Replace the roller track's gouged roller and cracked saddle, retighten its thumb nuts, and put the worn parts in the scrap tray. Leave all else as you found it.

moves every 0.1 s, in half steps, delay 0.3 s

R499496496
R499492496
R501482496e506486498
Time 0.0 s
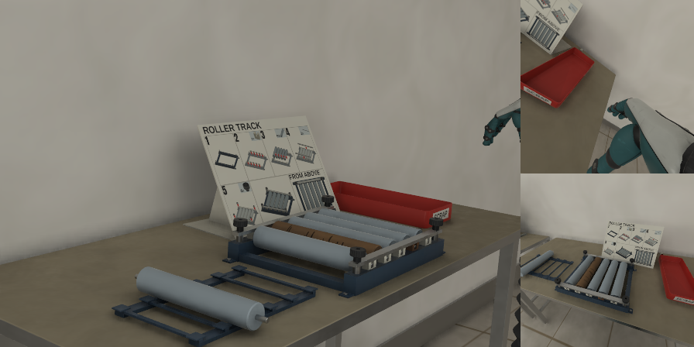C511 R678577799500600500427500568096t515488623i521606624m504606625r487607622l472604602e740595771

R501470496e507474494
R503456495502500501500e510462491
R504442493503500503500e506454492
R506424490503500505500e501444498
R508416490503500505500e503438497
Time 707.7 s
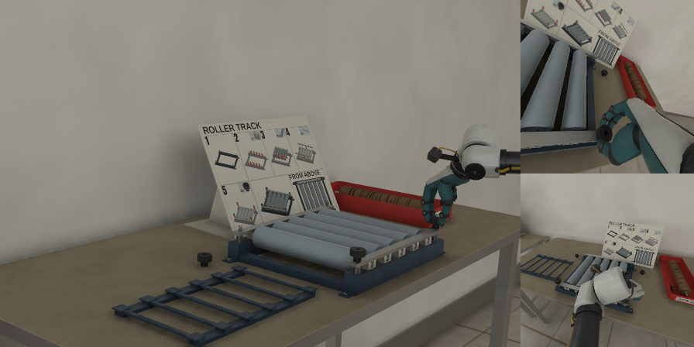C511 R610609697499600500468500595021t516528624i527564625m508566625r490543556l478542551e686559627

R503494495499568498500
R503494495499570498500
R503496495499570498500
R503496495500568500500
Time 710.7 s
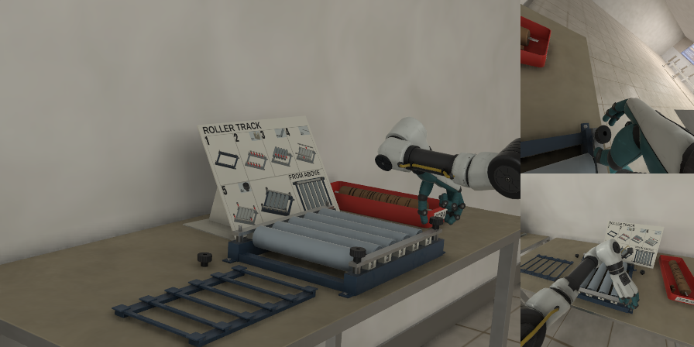C511 R610609697500600500596500527047t515516624i524578626m506578625r490541564l478540556e629563621

R503498497500422500500
R501496498502416499500l501499501
R499496496501416502500
R499496498501416502500
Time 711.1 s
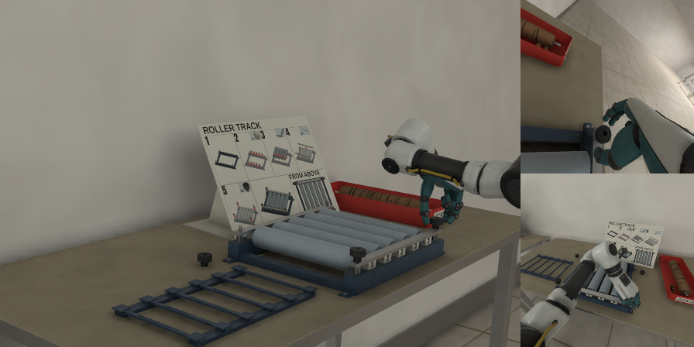C511 R610609697500600499586500551047t515516624i524578626m506578625r490541566l478540559e638569620

R501496498500416500500
R501496498500418500500
R501496498501418502500
R499496498501418502500
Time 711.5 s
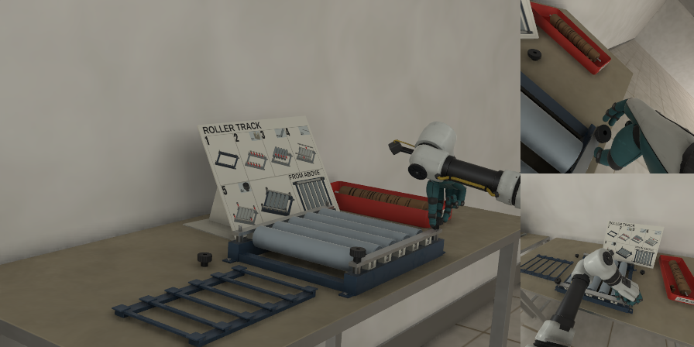C511 R610609697500600500546500589047t515516624i524578626m506578625r490540566l479539560e657574619

R499496498499416502500
R499494498498416501500
R499494498499418502500
R499496498501418502500
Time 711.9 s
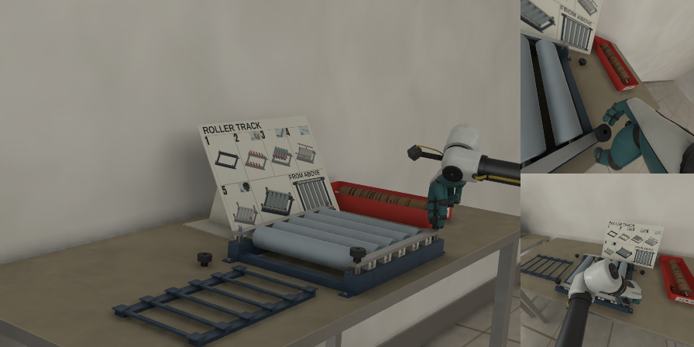C511 R611609697501600500493500600047t515516624i524578626m506578625r490540566l479539560e678567624

R500496500499422502500
R501494502498428501500
R501494504501434502500
R501494502501438502500
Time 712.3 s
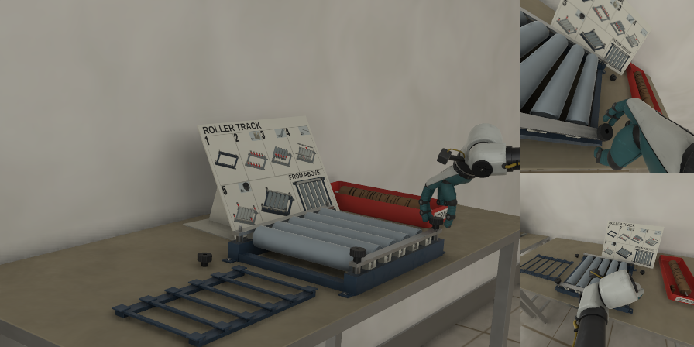C511 R610609696501600500441500581047t515516624i524578626m506578625r490540566l479539560e691549631

R500494500501440502500
R499494498500436500500
R499496498500430500500
R499496498500426500500
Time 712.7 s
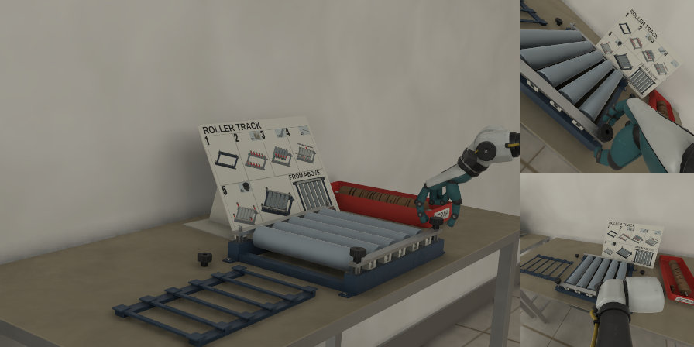C511 R610609697500600500412500547047t515516624i524578626m506578625r490540566l479539560e691541635

R499496496500424500500
R499496496500426500500
R498496494500434500500
R498498494500446500500
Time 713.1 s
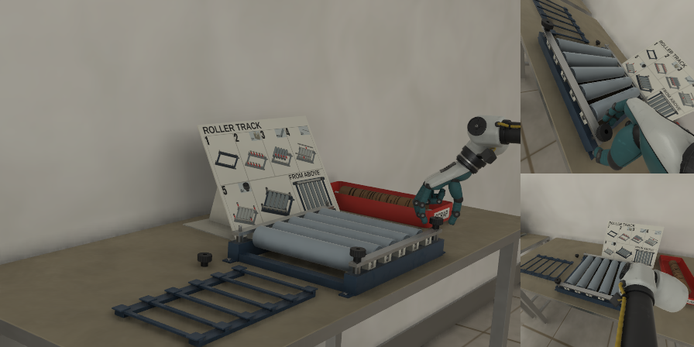C511 R611609698500600500400500505047t515516624i524578626m506578625r490540566l479539560e682547635

R500496494501466498500
R502496493
hold
R505496495500500500500
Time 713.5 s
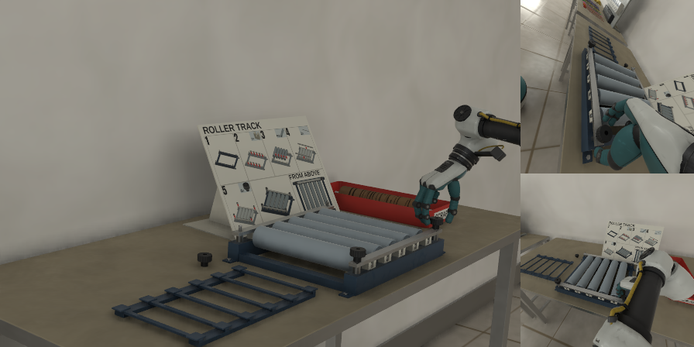C511 R610609697499600500407499462047t515516624i524578626m506578625r490540566l479539560e662551636

hold
hold
hold
Rt500505500i500494499m500496500
